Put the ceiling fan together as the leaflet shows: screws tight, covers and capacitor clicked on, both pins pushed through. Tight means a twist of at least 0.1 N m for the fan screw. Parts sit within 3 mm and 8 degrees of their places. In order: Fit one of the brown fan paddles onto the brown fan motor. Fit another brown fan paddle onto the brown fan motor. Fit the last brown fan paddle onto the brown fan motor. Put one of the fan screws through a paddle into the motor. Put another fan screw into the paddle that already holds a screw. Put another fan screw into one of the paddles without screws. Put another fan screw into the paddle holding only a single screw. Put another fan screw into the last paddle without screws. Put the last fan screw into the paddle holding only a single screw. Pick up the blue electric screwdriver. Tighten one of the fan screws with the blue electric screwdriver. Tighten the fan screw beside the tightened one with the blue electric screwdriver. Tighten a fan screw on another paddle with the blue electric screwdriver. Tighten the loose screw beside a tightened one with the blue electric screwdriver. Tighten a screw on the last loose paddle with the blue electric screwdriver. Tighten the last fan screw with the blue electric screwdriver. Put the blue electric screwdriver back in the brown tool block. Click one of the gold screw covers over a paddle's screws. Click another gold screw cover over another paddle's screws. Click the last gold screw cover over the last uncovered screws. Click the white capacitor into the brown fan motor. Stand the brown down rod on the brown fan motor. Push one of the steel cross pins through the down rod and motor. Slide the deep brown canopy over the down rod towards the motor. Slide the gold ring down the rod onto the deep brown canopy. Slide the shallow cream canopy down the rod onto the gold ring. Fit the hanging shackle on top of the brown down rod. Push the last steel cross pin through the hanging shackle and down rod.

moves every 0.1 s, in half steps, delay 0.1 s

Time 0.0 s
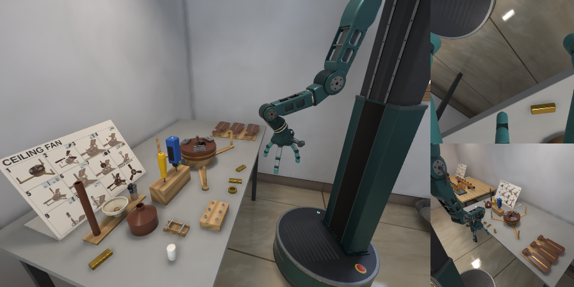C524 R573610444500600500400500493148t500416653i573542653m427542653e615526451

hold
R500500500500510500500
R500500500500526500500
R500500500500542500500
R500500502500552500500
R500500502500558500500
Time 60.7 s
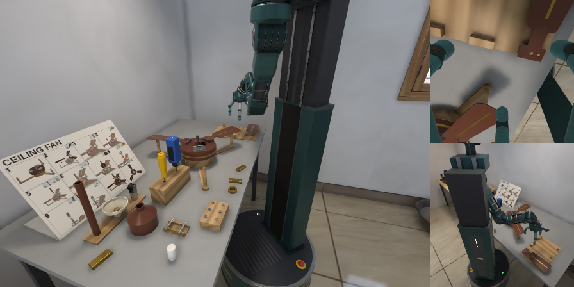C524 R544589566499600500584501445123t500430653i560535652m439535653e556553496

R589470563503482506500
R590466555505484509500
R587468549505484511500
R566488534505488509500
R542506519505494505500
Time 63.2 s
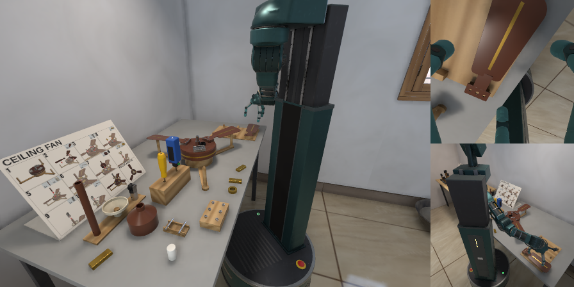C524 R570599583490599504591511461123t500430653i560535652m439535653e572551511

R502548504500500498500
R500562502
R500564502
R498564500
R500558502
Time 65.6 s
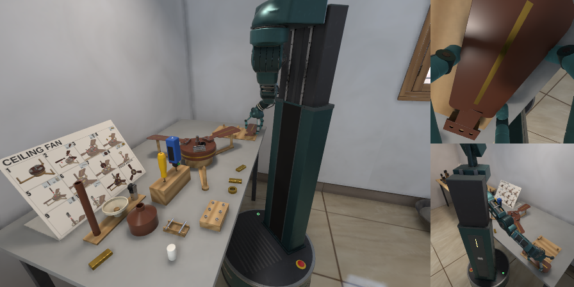C524 R570623584490599504592510461102t500442653i552530652m448530652e573543516

R500480500
R500466498t500503499i499499500m501500500
R497464490t500506499
R498478486t500508499i497498501
R497492490t500511500i496498501m502499500
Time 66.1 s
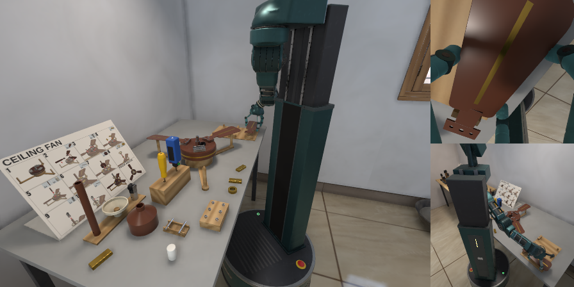C524 R570616582491599504592510461103t500442652i553531652m447530652e572552511

Rt500513500i495497501m503498500
Ri494497500m504498500
hold
hold
R500494500
R500484500e500488498
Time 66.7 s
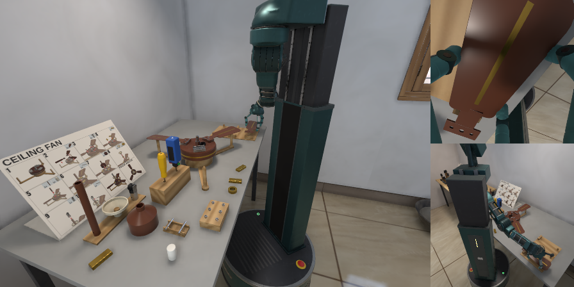C524 R570616582490599504592510461102t500442652i552530653m448530652e572552510

R500474500e500474498
R500466500e500462498
R500458498e500460498
R500448500e500460498
R500450500e500462498
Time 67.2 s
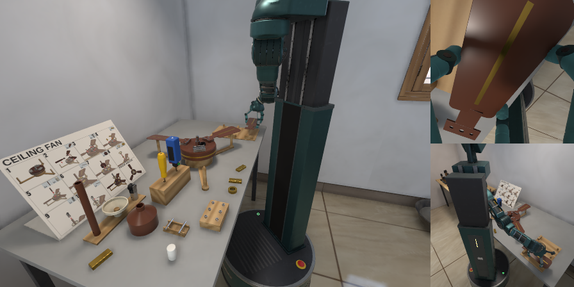C524 R570608582490599504592510461102t500442652i552530653m448530652e571544510

R500456500e500462498
R500462498e500462498
R500460498e500462498
R500460500e500460498
R500462500e500460500
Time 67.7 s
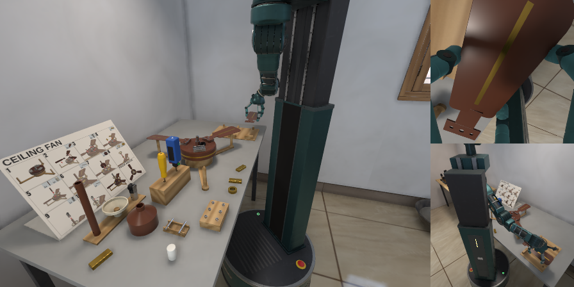C524 R570596582491599504592510461102t500442652i552530653m448530652e571534510

R500462500e500460500
R500460500e500460498
R500460500e500460498
R500460500e500460498
R500460500e500460498
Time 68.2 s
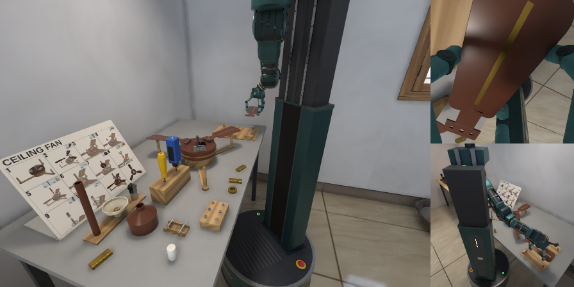C524 R570586582491599504592510461102t500442652i552530653m448530652e571523510

R500460500e500460498
R500462498e500460498
R500458498e500460498
R500456500e500460498
R500458500e500460500
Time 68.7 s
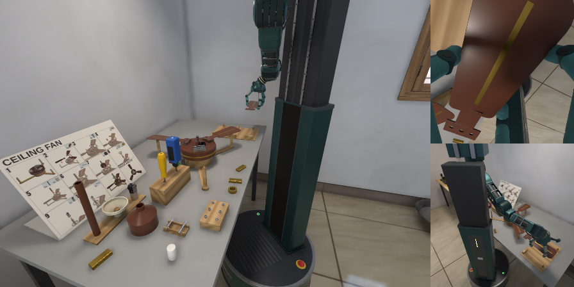C524 R570576582491599504592510461102t500442652i552530653m448530652e571513510

R500460500e500460500
R500460500e500460498
R500462500e500460498
R500462500e500460498
R500460498e500462498
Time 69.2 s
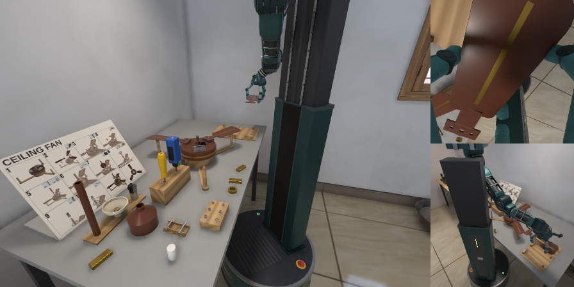C524 R570566582491599504592510461102t500442652i552530653m448530652e571503510

R500458500e500460498
R500462500e500460500
R500470500e502460500
R500478498e502464500
Re500478500
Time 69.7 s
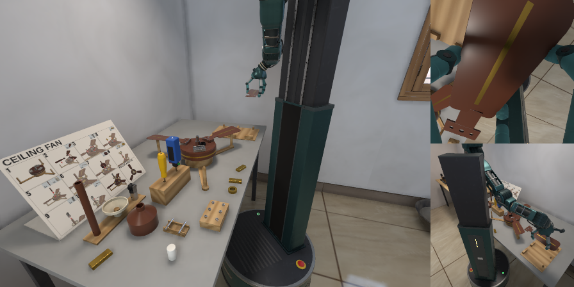C524 R570557582490599504592510461102t500442652i552530653m448530652e572493510

R500496500502500500500
R500498500
hold
hold
hold
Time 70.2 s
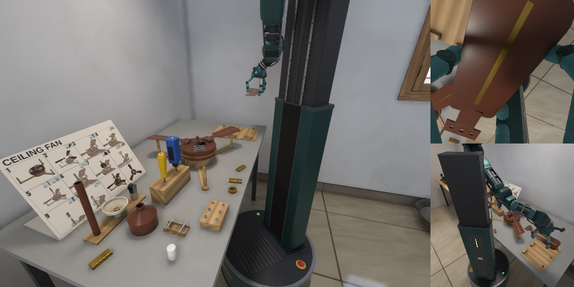C524 R570556582490599505592511461102t500442652i552530653m448530652e572492510

B499500497
B497500489
B493500478
R504500500 B490500468
R506500500 B487500461
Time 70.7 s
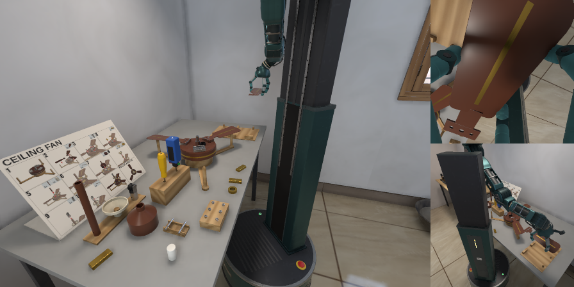C524 R580556583491599505589510455102t500442652i552530653m448530652e578492511

B484501453
B481501444
R502498498 B480501438
B479501433
R502498498 B477501428
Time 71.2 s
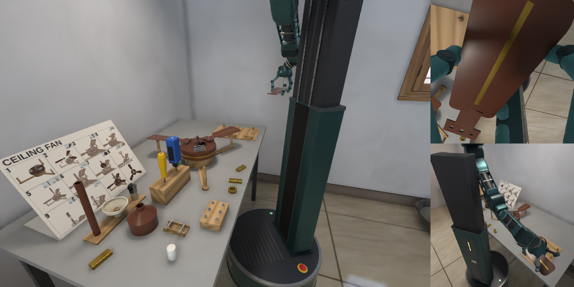C524 R619556580492599507577511437102t500442652i552530653m448530652e600492510

B476501424
B475501423
R502498499 B475502421
B476502422
B477501425
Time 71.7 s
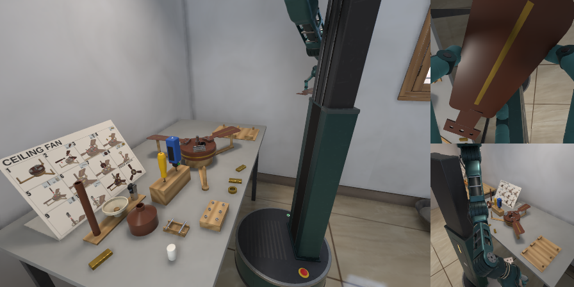C524 R668556562495599509554511417102t500442652i552530653m448530652e629492501

B478501429
B480501433
B482501438
B484501446
B486501453
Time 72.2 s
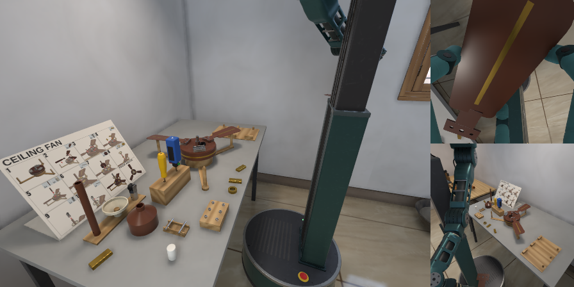C524 R701556539497599510533511406102t500442652i552530653m448530652e649492489

B489501463
B492500473
R496498501 B496500483
R494498503 B498500493
B497500502
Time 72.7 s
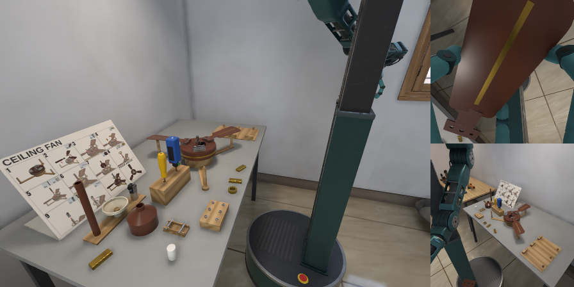C524 R711556529498599511526511404102t500442652i552530653m448530652e655492483

B492500513
B486500525
R504500499 B480500537
R504500499 B474499548
B470499559
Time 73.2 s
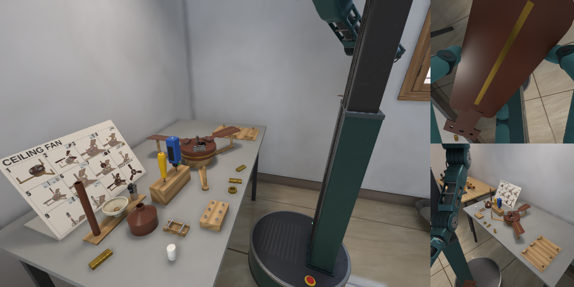C524 R711556534497599510534511406102t500442652i552530653m448530652e659492484

B466498568
R498500501 B462497575
B458496580
R501500502 B456496583
B454496586
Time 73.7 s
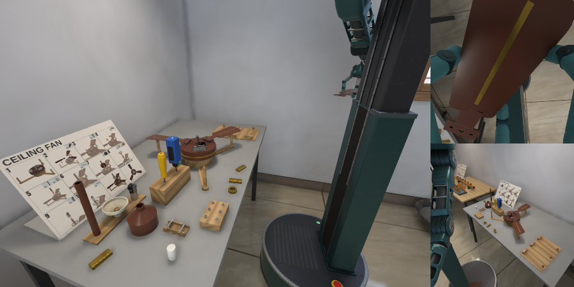C524 R705556549495599509556511418102t500442652i552530653m448530652e667492487

B452495588
B451495589
B452495587
B453495585
B454495582
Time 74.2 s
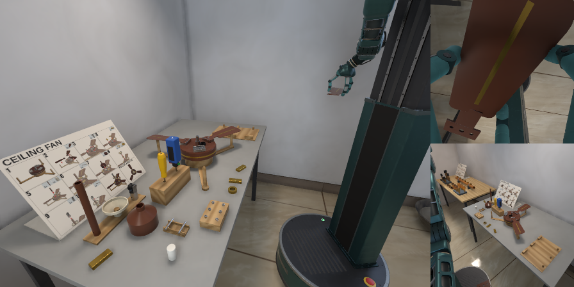C524 R692556565492599507579511439102t500442652i552530653m448530652e676492495

B456495576
B459496569
B462496563
B467497556
B471497548
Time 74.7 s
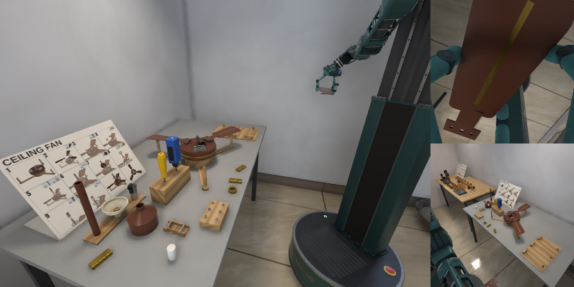C524 R679556575490599505592511461102t500442652i552530653m448530652e681492503

R498498498 B476498539
R498498498 B481498531
B487498522
R500498498 B492498514
R500498498
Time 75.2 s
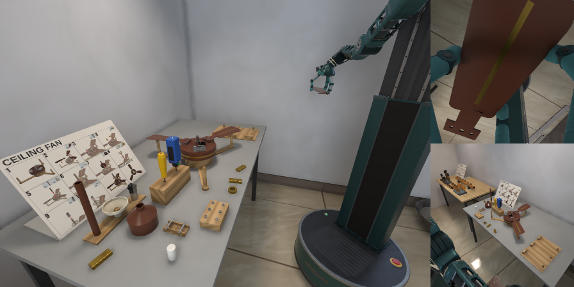C524 R674556578490599504595511471102t500442652i552530653m448530652e684492507

hold
hold
hold
hold
hold
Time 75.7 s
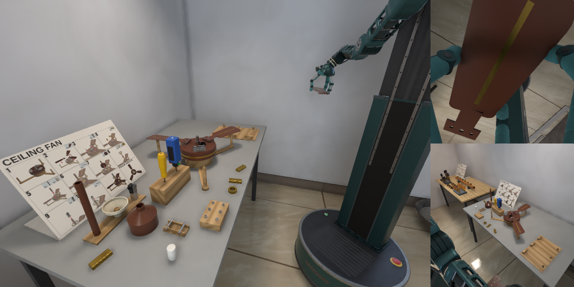C524 R674556578490599504595511471102t500442652i552530653m448530652e684492507

hold
hold
B500500500
B503500500
B509500500
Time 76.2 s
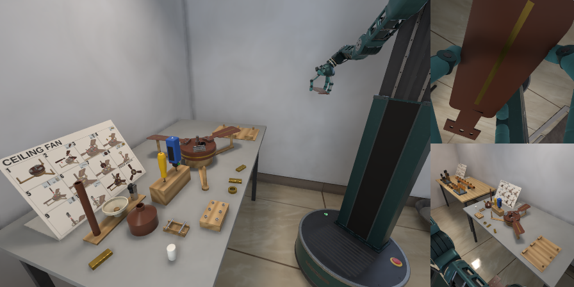C524 R674556578490599504595511471102t500442652i552530653m448530652e684492506

B516500501
B524500505
B531501508
B538501511
B544501511
